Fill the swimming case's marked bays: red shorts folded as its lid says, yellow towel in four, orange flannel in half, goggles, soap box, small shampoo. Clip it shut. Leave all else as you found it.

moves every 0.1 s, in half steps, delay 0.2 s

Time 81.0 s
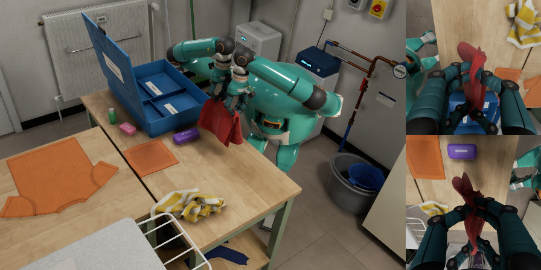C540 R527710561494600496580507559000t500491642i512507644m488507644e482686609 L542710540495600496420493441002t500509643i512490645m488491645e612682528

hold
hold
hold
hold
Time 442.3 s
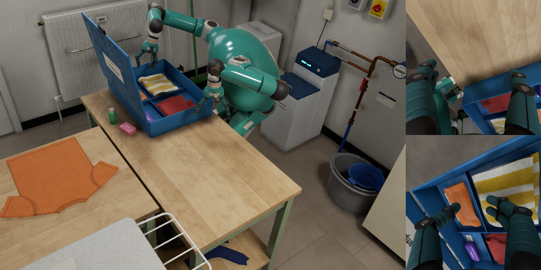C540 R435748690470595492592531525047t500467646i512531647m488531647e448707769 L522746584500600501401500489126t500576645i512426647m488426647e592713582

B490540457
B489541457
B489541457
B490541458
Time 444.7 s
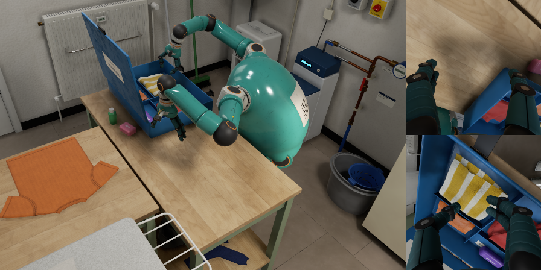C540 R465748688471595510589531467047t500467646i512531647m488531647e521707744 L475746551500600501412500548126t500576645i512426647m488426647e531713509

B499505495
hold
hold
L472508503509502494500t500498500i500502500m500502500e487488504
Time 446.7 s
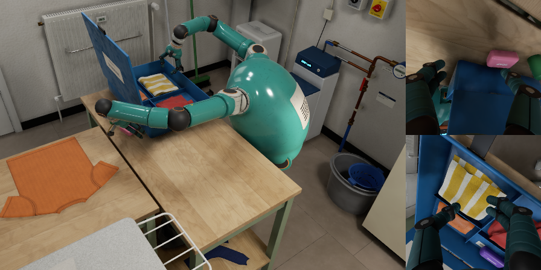C540 R465748687471595511589531466047t500467646i512531647m488531647e522707743 L433761570534582546419500559101t500560646i512442647m488442647e486713529

Lt500489501i500509501m500509501
L498502502t500502500i500499500m500499500
L488506514t500504499
L477510529t500505498i500495499m500495499
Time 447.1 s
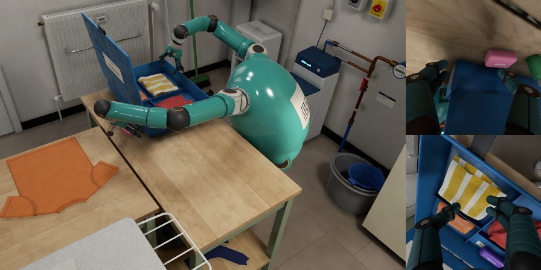C540 R466748687471595511589531466047t500467646i512531647m488531647e522707743 L433761570534582547419500558089t500554647i512448648m488448648e486713529

L472514538t500501499
L473516541
L473516541e470502534
L473516541t500499500i500501500m500501500
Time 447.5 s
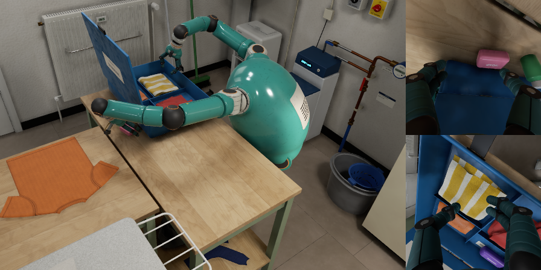C540 R465748687471595511589531466047t500467646i512531647m488531647e522707743 L427764578534582547419500558099t500558645i512443647m488443647e481714534

L473514541
L476514537
L486508523
hold
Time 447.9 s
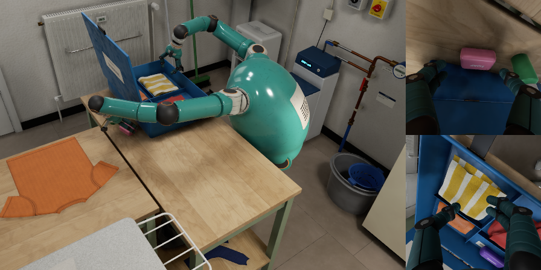C540 R465748687471595511589531466047t500467646i512531647m488531647e522707743 L421767587534582547419500558097t500557645i512443647m488443647e475716542

hold
hold
L502510502500502500500
L505518505t500496500i500503500m500503500
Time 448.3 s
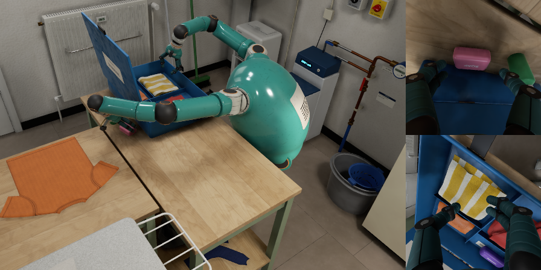C540 R466748687471595511589531466047t500467646i512531647m488531647e522707743 L421768587534582547419500558097t500557645i512443647m488443647e474716542

L507522507500504500500t500499500i500502500m500502500
L507522507t500496500i500503500m500504500
L505522507500504500500t500499500i500501500m500501500
L505522505t500497500i500503500m500503500
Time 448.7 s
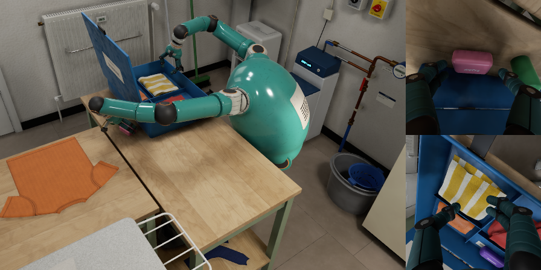C540 R466748687471595511589531466047t500467646i512531647m488531647e522707743 L423772589535582546420500560093t500555645i512446647m488446647e474717542

L503514504t500501500i500499500m500499500
Li500499500
L500500500
hold
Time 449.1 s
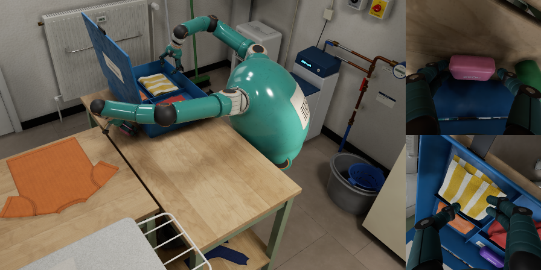C540 R466748687471595511589531466047t500467646i512531647m488531647e522707743 L423775589535582546421500561092t500555645i512446647m488446647e474718542

Lt500496500i500504500m500504500
Lt500495500i500505500m500505500
Li500505500m500505500
Li500505500m500505500
Lt500498500i500505500m500505500
Lt500498500i500504500m500504500
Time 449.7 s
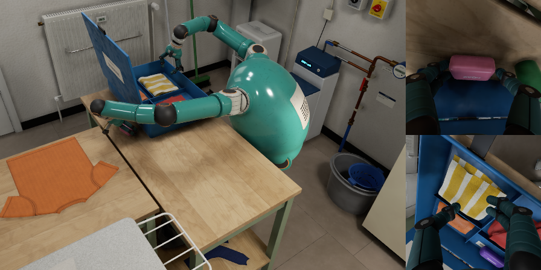C540 R466748687471595511589531466047t500467646i512531647m488531647e522707743 L423775589535582546421500561082t500550645i512451647m488452647e474718542

Lt500497500
Lt500497500
Lt500499500i500502500m500502500
Lt500493500i500507500m500507500
Lt500490500i500510500m500510500
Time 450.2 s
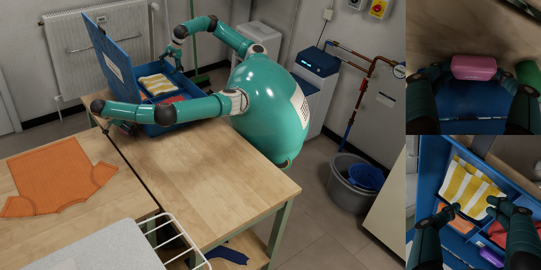C540 R466748687471595511589531466047t500467646i512531647m488531647e522707743 L423775589535582546421500561075t500547645i512455647m488455647e474718542

Lt500484499i500513499m500514499
Lt500483498i500513498m500514498
Lt500480497i500515498m500515498
Lm500515498
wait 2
L499484496
L499468494
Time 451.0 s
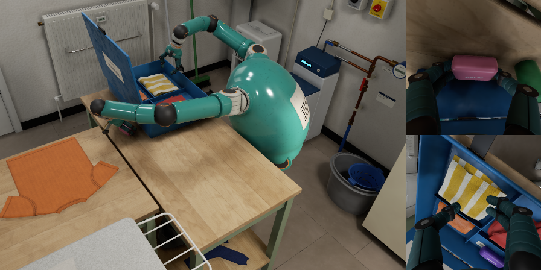C540 R466748687471595511589531466047t500467646i512531647m488531647e522707743 L423775589535582546421500561070t500545645i512459647m488458647e474718542

L499458492
L500462488
L510470476
L521478462
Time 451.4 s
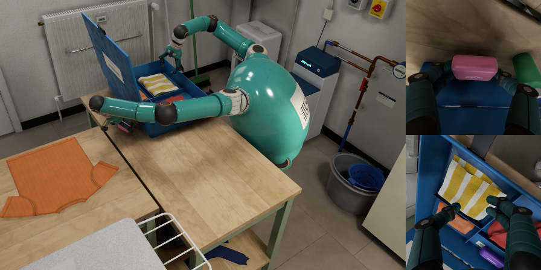C540 R466748687471595511589531466047t500467646i512531647m488531647e522707743 L423767587535582545421500561070t500545645i512459647m488458647e475716542

L528480454
L528480454
L526484455
L524484455
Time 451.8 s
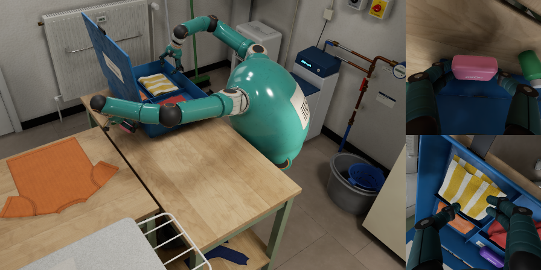C540 R466748687471595511589531466047t500467646i512531647m488531647e522707743 L428763578535582546421500561070t500545645i512459647m488458647e480714534

L524484455
L529484456500502500500
L541482458495508507500
L553478458489514516500
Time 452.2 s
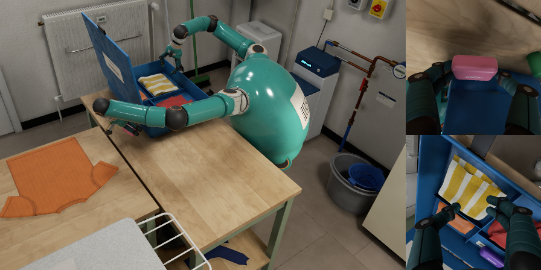C540 R466748687471595511589531466047t500467646i512531647m488531647e522707743 L434760569535582545421500561070t500545645i512459647m488458647e487712528

L559472457488516523500
L561470454488518523500
L563470456487518521500
L564470460487516519500e574504462
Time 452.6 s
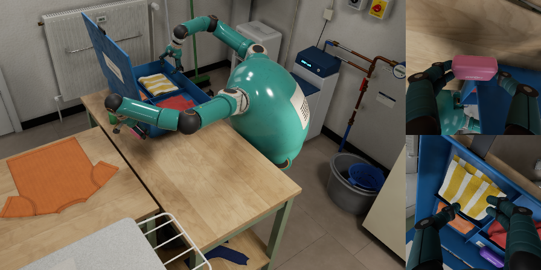C540 R466748687471595511589531466047t500467646i512531647m488531647e522707743 L446755559527590535429494570070t500545645i512459647m488458647e502709518

L564470458487516521500
L560474461487518521500
L547482481490524514500
L530488507494530509500
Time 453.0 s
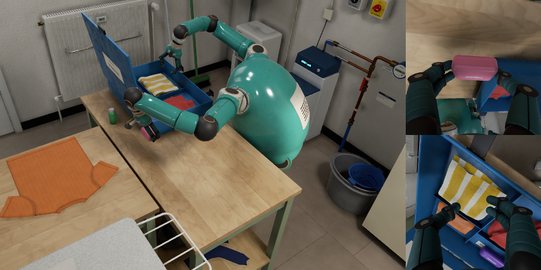C540 R466748687471595511589531466047t500467646i512531647m488531647e522707743 L459749550515596523439491579070t500545645i512459647m488458647e518710511

L520492521493532507500
L523490524496534509500
L525490524496534509500
L522492522495532507500
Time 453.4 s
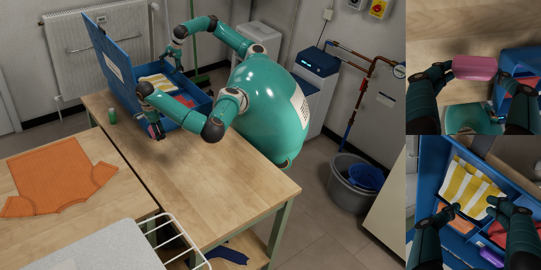C540 R465748687471595511589531466047t500467646i512531647m488531647e522707743 L465747553513598515460491591070t500545645i512459647m488458647e520710510

L520494523495532507500e498508498
L522494520496534509500
L524492520496532509500
L524488520496532509500
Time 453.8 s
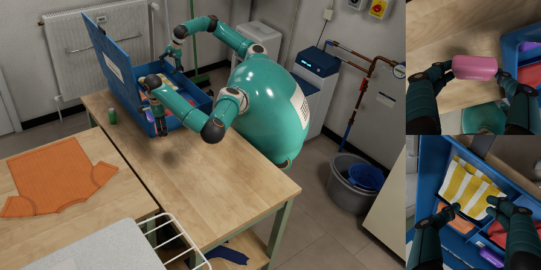C540 R465748687471595511589531466047t500467646i512531647m488531647e522707743 L470745558508599508488494599070t500545645i512459647m488458647e521711510

L524490522495532507500
L526492522495534507500
L526492522496534509500
L523490524496532509500
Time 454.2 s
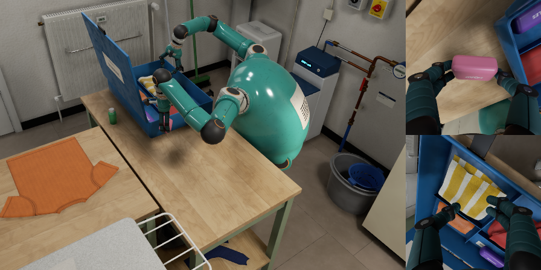C540 R465748687471595511589531466047t500467646i512531647m488531647e522707743 L475743562504600503509497600070t500545645i512459647m488458647e521711510

L510492531497534505500
L497496537496538501500
L491500538498538500500
L491500538498538500500
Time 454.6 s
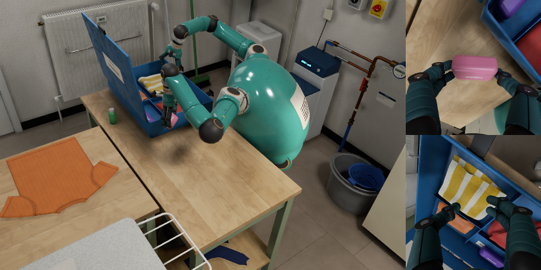C540 R466748687471595511589531466047t500467646i512531647m488531647e522707743 L477742569500600499538501592070t500545645i512459647m488458647e517710511

L493500538498538502500
L493500538498538502500
L493500538498538500500
L493500538498536500500
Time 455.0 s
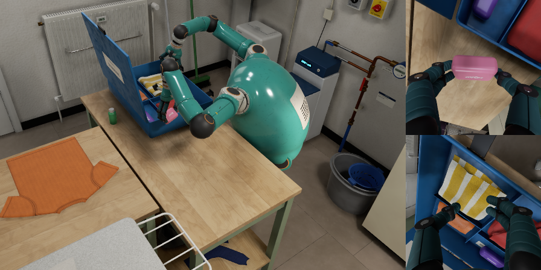C540 R466748687471595511589531466047t500467646i512531647m488531647e522707743 L475742576498600498560503580070t500545645i512459647m488458647e509708515

L493500540498536502500
L493500540498538502500
L493500538496538503500
L492500536496538503500
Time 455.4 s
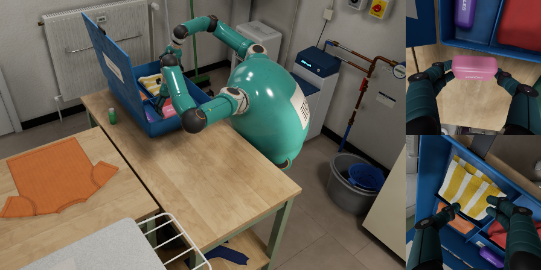C540 R466748687471595511589531466047t500467646i512531647m488531647e522707743 L474742584497600496580505560070t500545645i512459647m488458647e501706520

L493500538498538500500
L491498538498538500500e469486530
L489500539498536500500
L490500536498534502500
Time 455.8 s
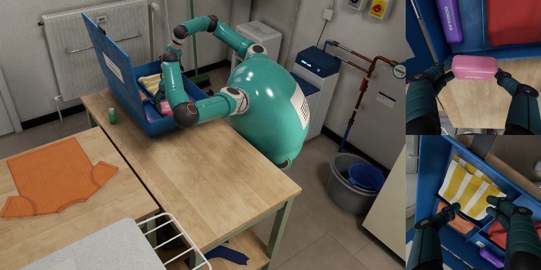C540 R466748687471595511589531466047t500467646i512531647m488531647e522707743 L472742592495600495593507535070t500545645i512459647m488458647e493704526

L496502521498522500500
hold
hold
hold
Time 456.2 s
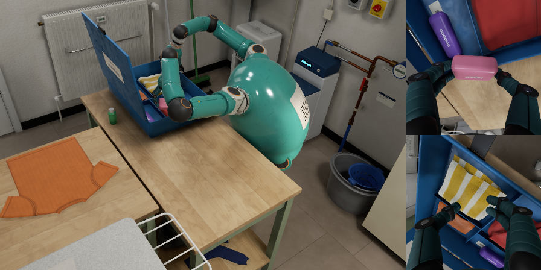C540 R465748687471595511589531466047t500467646i512531647m488531647e522707743 L471742597493600495598507519070t500545645i512459647m488458647e489703530

hold
L490504514496514503500
L483508528491528504500
L479510532489532504500
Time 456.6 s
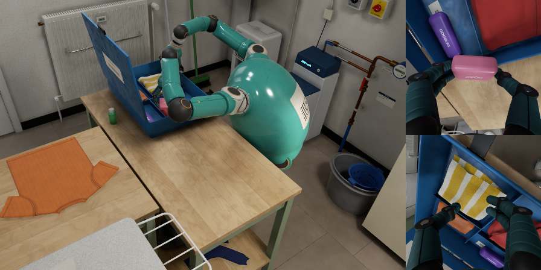C540 R466748687471595511589531466047t500467646i512531647m488531647e522707743 L470743598492600494598508515070t500545645i512459647m488458647e488703531

L481510530489532504500
L483512528489532504500
L481512528489534504500
L481510530489532504500
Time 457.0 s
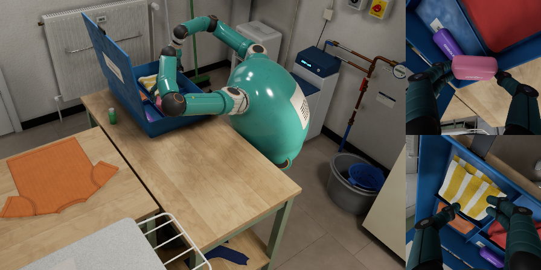C540 R466748687471595511589531466047t500467646i512531647m488531647e522707743 L466745605488598488599511491070t500545645i512459647m488458647e481702539

L481510530489532504500
L483510530489532504500e480494536
L483510530489534504500
L483510530491532504500
